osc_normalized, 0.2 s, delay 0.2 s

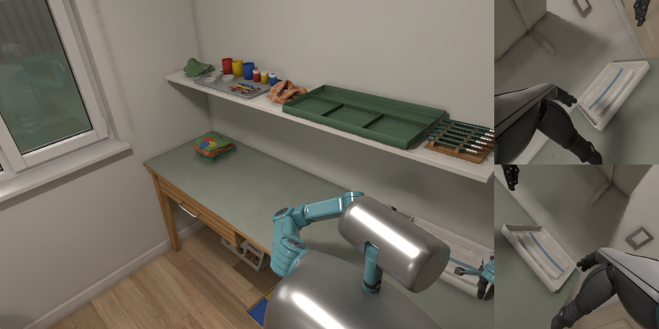R 514 -142 1002, 20 4 -98, 96 21 20, 96, tips 15 -12 123, 21 106 124, 4 106 125. L 513 179 1002, 21 -4 -98, -96 20 -21, 96, tips 15 13 123, 21 -103 125, 4 -107 125. Base. Camera -403 -229 1875, 53 67 -52, 75 -66 -9

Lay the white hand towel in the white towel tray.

done
